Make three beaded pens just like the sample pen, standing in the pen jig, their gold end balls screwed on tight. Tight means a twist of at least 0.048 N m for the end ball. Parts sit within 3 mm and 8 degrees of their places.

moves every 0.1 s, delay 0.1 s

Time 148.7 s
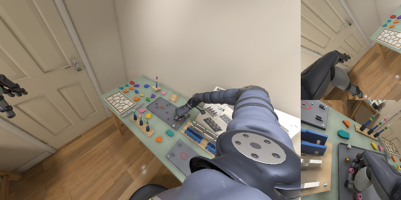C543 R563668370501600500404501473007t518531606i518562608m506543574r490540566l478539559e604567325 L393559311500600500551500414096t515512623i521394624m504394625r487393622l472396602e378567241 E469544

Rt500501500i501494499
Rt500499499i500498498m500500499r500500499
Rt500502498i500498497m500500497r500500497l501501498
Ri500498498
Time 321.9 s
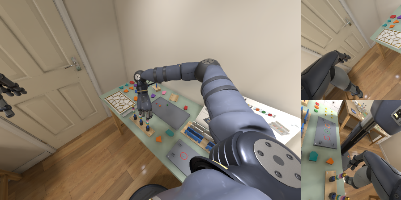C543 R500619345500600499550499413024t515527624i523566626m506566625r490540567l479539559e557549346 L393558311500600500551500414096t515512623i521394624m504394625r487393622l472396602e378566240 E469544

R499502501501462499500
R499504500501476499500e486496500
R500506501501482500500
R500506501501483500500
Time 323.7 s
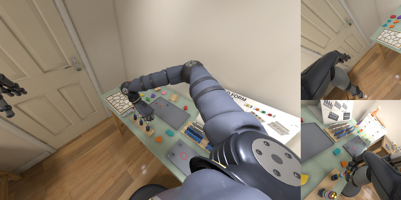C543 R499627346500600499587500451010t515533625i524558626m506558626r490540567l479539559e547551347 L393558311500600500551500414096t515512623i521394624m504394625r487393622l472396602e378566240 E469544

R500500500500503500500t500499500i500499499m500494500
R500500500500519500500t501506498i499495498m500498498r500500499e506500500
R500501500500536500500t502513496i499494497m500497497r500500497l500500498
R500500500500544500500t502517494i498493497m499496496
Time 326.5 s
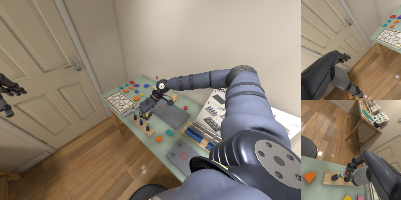C543 R499627346500600500410500457005t512536624i524554625m506556625r490543556l478542551e590552336 L393558311500600500551500414096t515512623i521394624m504394625r487393622l472396602e378566240 E469544

Rt499499500i500501500m500501500
Rt500498500i500502500m500502500
Rt500497500i500503500m500503500
R500501500t501495500i500507500m500505500r500500501l500500501
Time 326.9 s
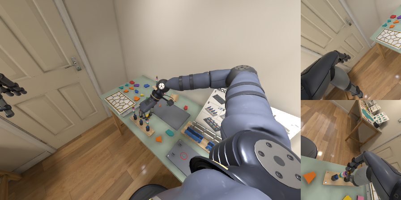C543 R499627346500600500410500457010t512533624i524556626m506559626r490543556l478542551e590552336 L393558311500600500551500414096t515512623i521394624m504394625r487393622l472396602e378566241 E469544

R499498500t502493500i499511500m500508500r500499504l501498503
R498489501t503496500l501497504e499492500
R494482505i500504500r500498506l500499504
R484485516r500500504l500500503
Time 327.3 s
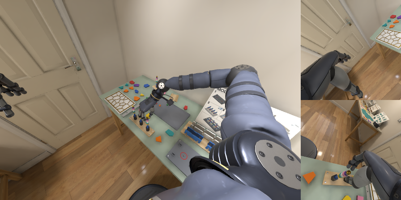C543 R498623347500600500410500457024t514527625i524566626m506566626r490541561l478540555e589549336 L393557311500600500551500414096t515512623i521394624m504394625r487393622l472396602e378566241 E469544

R476492524r500500503l500500503
R473502527r500500502
R477509523r500500502l500500502
R487514512r500500502l501500501
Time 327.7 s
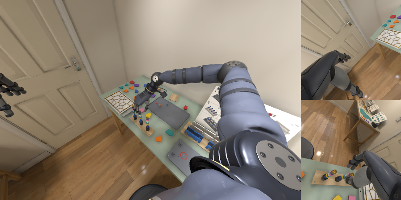C543 R488623357500600500410500457024t514527625i524566626m506567626r490541564l478540558e578550341 L394557311500600500551500414096t515512623i521394624m504394625r487393622l472396602e378566240 E469544

R496514504l501500501e492504503
R501509500r500499501
hold
hold
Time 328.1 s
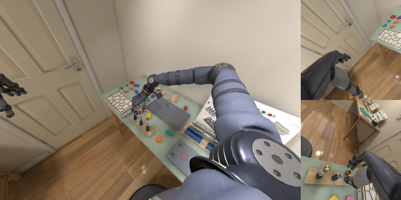C543 R487627358500600500410500457024t514527625i524566626m506567626r490540566l479540559e575552343 L393558311500600500551500414096t515512623i521394624m504394625r487393622l472396602e378566241 E469544

hold
Rt501506500i500494500m500494500
hold
Rt500505500i500494500m500494500
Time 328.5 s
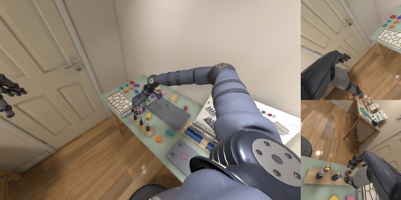C543 R487627358500600500410500457018t515530625i524563626m506563626r490540566l479540559e576552342 L393558311500600500551500414096t515512623i521394624m504394625r487393622l472396602e378566240 E469544

Rt500505500i500494500m500494500
Rt500505500i500494500m500494500
Rt500503500i499493500m500496500
R500500500500505500500i499497499m500497499
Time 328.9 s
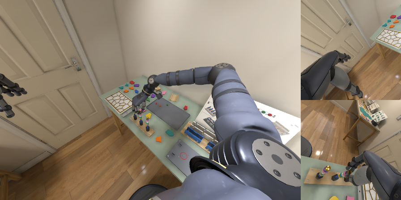C543 R487627358500600500410500457008t515534625i524556626m506558627r490540566l479540559e576552342 L393558311500600500551500414096t515512623i521394624m504394625r487393622l472396602e378566240 E469544

R500500500500520500500t501509497i499497498m500495497r500500499
R500500501501533499500t501513496i499497498m499494497r500500497l500500497e513480494
R500500500501533500500
R500499499500527501500t501512496i499495498m499493497r500500497l501500497
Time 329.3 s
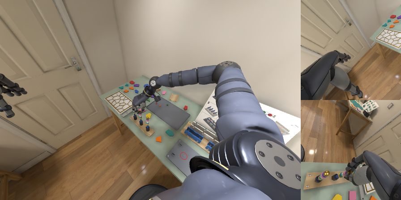C543 R487627358501600501400501493006t515536625i524555625m506558626r490540563l479540557e579546341 L393558311500600500551500414096t515512623i521394624m504394625r487393622l472396602e378566241 E469544

R500499499500524501500t501513495i499494498m500492496r500500497l501501498
R500500500500523500500t501510497i499496499m500493497l501501498e496485499
R500500499499523500500r500500497l500500498e502499499
R500500499499524500500l500500498e509513499
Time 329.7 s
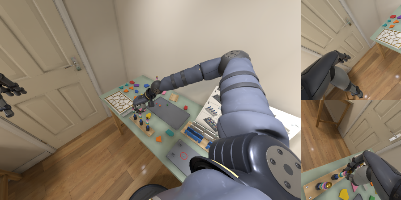C543 R487627358500600500403500523005t515536624i524554626m506557626r490540561l479540555e579541340 L394558311500600500551500414096t515512623i521394624m504394625r487393622l472396602e378566241 E469544

R500500500500524500500r500501497l500500498e508522500
R500500501500527500500e507526500
R500500501500535500500r500501498l500501498
R500500501501543500500t501511496i499496498r500501498
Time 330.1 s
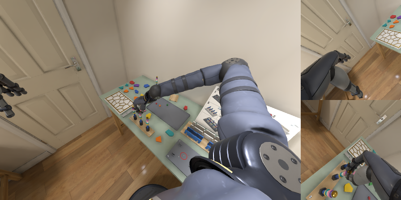C543 R487626358500600499423501564005t515536624i524554626m506558626r490541557l479541552e581549340 L393557311500600500551500414096t515512623i521394624m504394625r487393622l472396602e378566241 E469544

R499499501501546500500t501512496i499495498m500492496
R499499500500540500500t502514495m500491495r500502499
R500499500500523500500t504514495
R501499500500508499500t505511497i499498499m499491496
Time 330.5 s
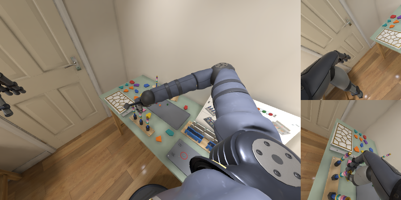C543 R487626358500600500465500594004t512537624i524553625m507559626r490542556l478541551e573553343 L394557311500600500551500414096t515512623i521394624m504394625r487393622l472396602e378566241 E469544

Rt505509497
Rt505511497m499490496
R500500500500504500500t505513496i499496499m499489495
R500500500500516500500
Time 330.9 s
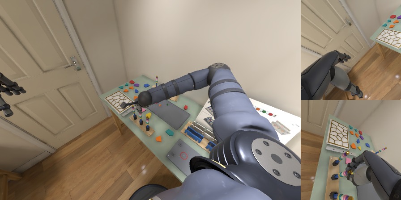C543 R487626358500600500468500595005t513537624i524553625m506559626r490543556l478541551e571553344 L393557311500600500551500414096t515512623i521394624m504394625r487393622l472396602e378566241 E469544

R500500500500528500500
R500500500500533500500e471504507
R500500500500529499500t505509497i499498499m500491496
R500500500500516499500i499500499
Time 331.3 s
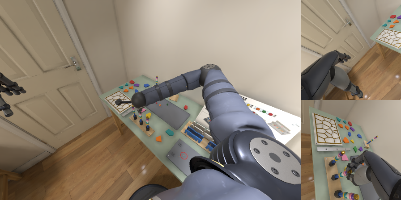C543 R487626358500600500507500600003t514537624i524552625m506558626r490543556l478541551e561555346 L394557311500600500551500414096t515512623i521394624m504394625r487393622l472396602e378566241 E469544

R501500499500505500500
Rt504511497m499489495
Rt504512496i500499500
Rt503513496m500488494
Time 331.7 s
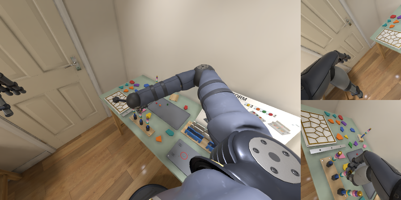C543 R487626358500600500516500599003t515537624i523552624m505559626r490543556l478541551e559555346 L393557311500600500551500414096t515512623i521394624m504394625r487393622l472396602e378566241 E469544

Rt503510497i500499500m500491496
R499499500t502508498i500501500m500492496
Rt502506498
R499500499t502505499i500502501m500492497
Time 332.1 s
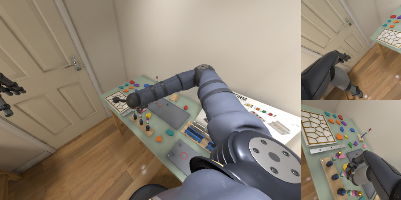C543 R487626358500600500516500599004t515537624i524552624m506559626r490543556l478541551e559555346 L393557311500600500551500414096t515512623i521394624m504394625r487393622l472396602e378566241 E469544

Rt502504499m500493497r499500501l500500501
Rt502504499
Rt501504499m500495498r500499502l501499502
Rt501502500m500496499l501500501
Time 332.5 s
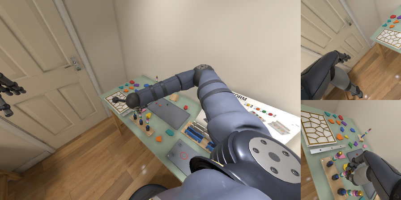C543 R486626358500600500516500599006t516536624i524555626m507559626r490542557l478541552e559555346 L393557311500600500551500414096t515512623i521394624m504394625r487393622l472396602e378566241 E469544

Rt500501500m500499500r500500499l500500499
R500501500t500499500i500501500m500501500
R500500500t500498500i500503500m500502500
Rt500497500i500504500m500503500
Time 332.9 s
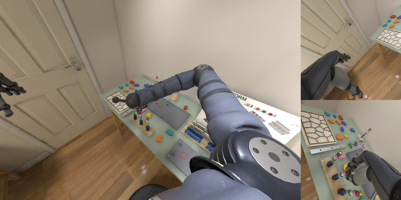C543 R486626358500600500516500599009t515534625i524556626m507560626r490542556l478541551e559556346 L393557311500600500551500414096t515512623i521394624m504394625r487393622l472396602e378566241 E469544

R500500500t500495500i500507500m500505500r500500501l500500501
R500501500500495500500t500494500i500509500m500507499r500499504l500500503
R500501500500481500500m500504499r500499503l501499503
R500497500500471500500r500499506l501498505e526493495
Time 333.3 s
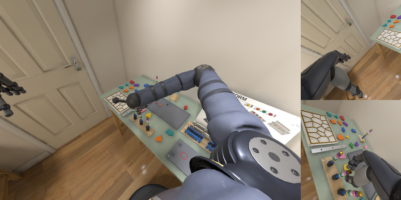C543 R486627358500600500504500600023t515528625i524565626m507567626r490541559l478541554e562555346 L394557311500600500551500414096t515512623i521394624m504394625r487393622l472396602e378566241 E469544

R501490500500477500500r500499505l501499504
R499484502500486501500r500499505l500500503
R494486506500487500500r500500502l500500502
R488491511500484500500r500500502
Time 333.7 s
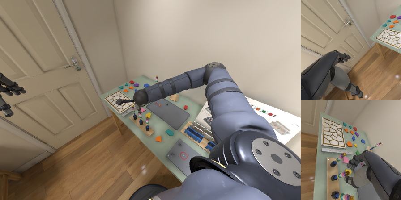C543 R485622359501600500476500597024t515527625i524566626m507567625r490540565l478540558e569552344 L393557311500600500551500414096t515512623i521394624m504394625r487393622l472396602e378566241 E469544

R484496516500482500500r500500501e501494499
R483497519500482500500l501500501e499495500
R482499519500482500500e497498501
R483502517500482501500e497498501
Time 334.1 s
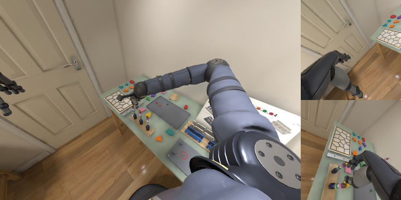C543 R477620367501600500448501585024t515527625i524566626m507567625r490540566l479539559e568550344 L393557311500600500551500414096t515512623i521394624m504394625r487393622l472396602e378566241 E469544

R487506512500482501500
R492509508500484501500
R496512504500490501500
R500514501500496500500
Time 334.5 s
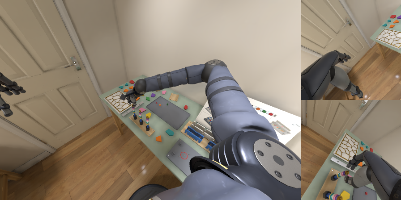C543 R474624371500600500433500574024t515527625i524566626m507567625r490540566l479539560e567551345 L393556311500600500551500414096t515512623i521394624m504394625r487393622l472396602e378565241 E469544

hold
R500502500
hold
hold
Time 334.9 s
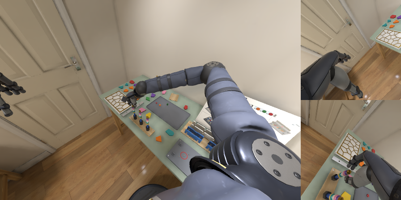C543 R474626371501600500432500574024t515527625i524566626m507567625r490540566l479539560e567552345 L393556311500600500551500414096t515512623i521394624m504394625r487393622l472396602e378565241 E469544

Rt500506500i500494500m500494500
hold
Rt500506500i500493500m500494500
Rt500506500i500493500m500494500
Rt500506500i500493500m500494500
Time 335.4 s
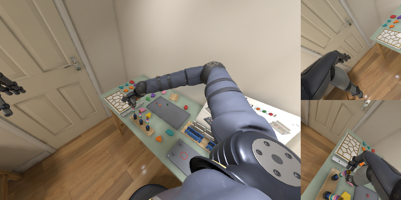C543 R474626371501600500432500574010t515534625i524558626m507559626r490540566l479539560e567552345 L393556311500600500551500414096t515512623i521394624m504394625r487393622l472396602e378565241 E469544

Rt500502499i499493499m500494499
Rt500506498i499497499m499498499
Rt501513496i499496498m499496498r500500497l500500498
Rt502519493i498495497m499495496
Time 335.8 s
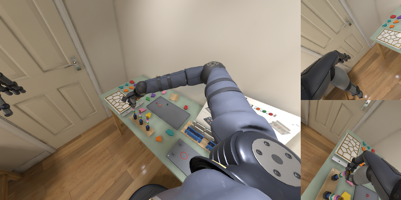C543 R474626371501600500433500574007t515534625i524555626m506557626r490540566l479539559e567552345 L393556311500600500551500414096t515512623i521394624m504394625r487393622l472396602e378565241 E469544

Rt502516494i498494497m500493496r500500497l501500497
Rt501515495i498492497m500492496r500500497
R501500500m500491496r500500497l501500498
R502500500501505500500r500500497l500500498
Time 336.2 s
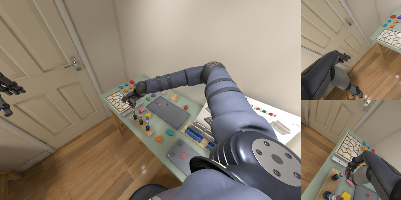C543 R474626371501600500433501574005t515537624i524556625m507558625r490540562l479539556e567552345 L393556311500600500551500414096t515512623i521394624m504394625r487393622l472396602e378565241 E469544

R501500499500522500500
R500500499500538500500r500501497l500500498e476505505
R499500500500545500500
R499500500501546500500r500501498l500501498e461504504
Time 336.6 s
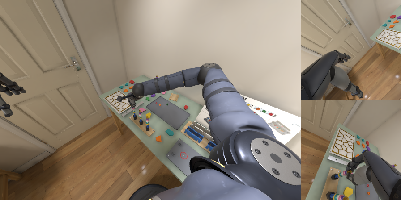C543 R475627370500600500465500594005t515537624i524555625m507558625r490541559l479539554e559555346 L393557311500600500551500414096t515512623i521394624m504394625r487393622l472396602e378566241 E469544

R500500500501546499500
R500500500500546499500r499501498
R500500500500546500500l500501499e459509498
R500500500500546500500
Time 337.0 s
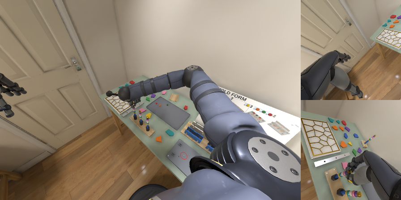C543 R475627371500600500531500595005t515537624i524555625m507558625r490542557l479540552e543558346 L393557311500600500551500414096t515512623i521394624m504394625r487393622l472396602e378566241 E469544

R500500500500546499500t503516495r500502499l500501499e463510494
R500500499500540499500e468504494
R500500499500523499500
hold
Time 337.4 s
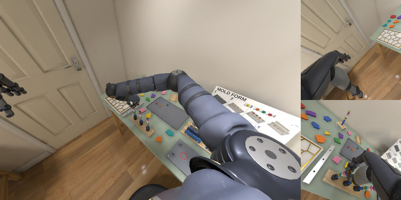C543 R474626371500600500580500560004t512537624i524554625m507559626r490543556l478542551e531560344 L394557311500600500551500414096t515512623i521394624m504394625r487393622l472396602e378566241 E469544

Rt507516495i499495499m499489496
hold
R501500500500504500500e497498499
R500500500500516500500e486491497
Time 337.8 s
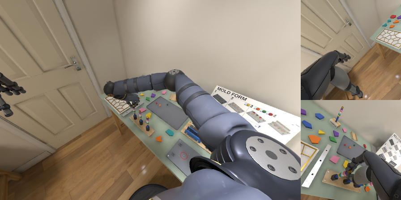C543 R474626370501600500582500558004t513537625i524554626m507558626r490543556l478542551e530560344 L393557311500600500551500414096t515512623i521394624m504394625r487393622l472396602e378565241 E469544

R500500500500528500500t506515495i498495498e480489494
R500500500500532500500t506512496i498497498m499491495e479491493
R501500500500529500500e480492494
R501499499500517500500t507513496
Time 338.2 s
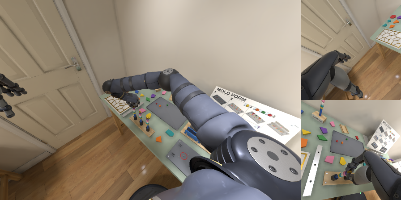C543 R475626371500600500597500523004t513537625i524553625m507558626r490543556l478542551e521556342 L393557311500600500551500414096t515512623i521394624m504394625r487393622l472396602e378566241 E469543

R500499499t507515495m499490495
Rt507516494i499496499m499489495
hold
Rt507514496i499497499m499491496
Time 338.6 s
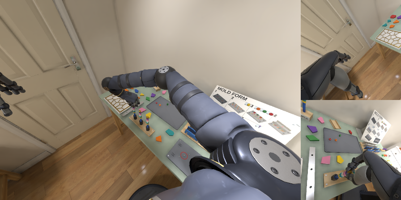C543 R474626370500600500599500513004t514537624i524553625m507559626r490543556l478542551e520555341 L393556311500600500551500414096t515512623i521394624m504394625r487393622l472396602e378565241 E469544

R500499501t506511497i499498499m499492497
Rt506510497i500499499
Rt504509498i500499500m500493497
R500500500t499506498i500501500m500494497r500499501l501500501
